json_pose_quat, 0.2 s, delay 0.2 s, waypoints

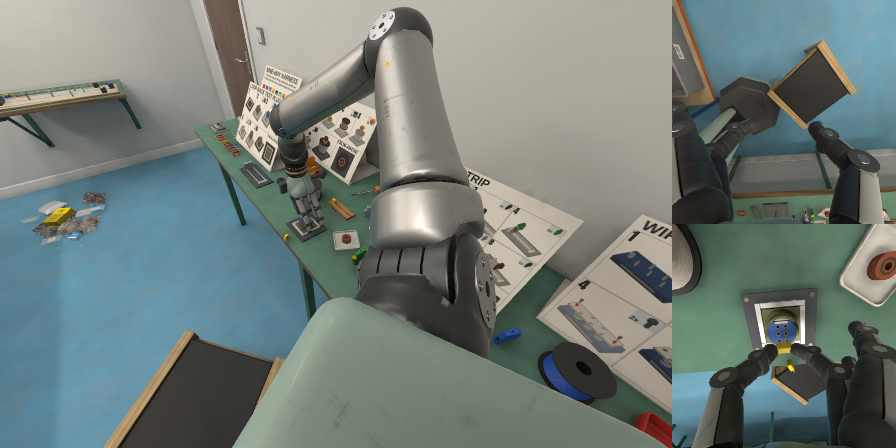R 463 -556 72, -2 1 -100, -90 43 3, 13, tips 0 -16 145, 23 78 145, 0 14 147, -23 78 145. L 454 149 214, 0 0 -100, 82 -57 0, 57, tips 0 38 145, 23 -102 130, 0 -36 146, -23 -99 133. Base. Head -63 43. Camera 92 -75 589, 33 -65 -69, -89 -46 0
{"right": {"position": [0.463, -0.556, 0.072], "rotation": [0.005, 0.532, -0.847, -0.012], "gripper": 0.013, "thumb": [0.000, -0.016, 0.145], "index": [0.023, 0.078, 0.145], "middle": [0.000, 0.014, 0.147], "ring": [-0.023, 0.078, 0.145]}, "left": {"position": [0.454, 0.149, 0.214], "rotation": [0.001, -0.886, -0.463, -0.001], "gripper": 0.057, "thumb": [0.000, 0.038, 0.145], "index": [0.023, -0.102, 0.130], "middle": [0.000, -0.036, 0.146], "ring": [-0.023, -0.099, 0.133]}, "base": [0.000, 0.000, 0.000], "head": [-1.094, 0.756]}

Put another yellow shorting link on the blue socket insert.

{"right": {"position": [0.465, -0.555, 0.065], "rotation": [0.005, 0.536, -0.844, -0.011], "gripper": 0.000, "thumb": [0.000, -0.006, 0.141], "middle": [0.000, -0.002, 0.140]}, "left": {"thumb": [0.000, 0.039, 0.144], "ring": [-0.023, -0.103, 0.129]}}
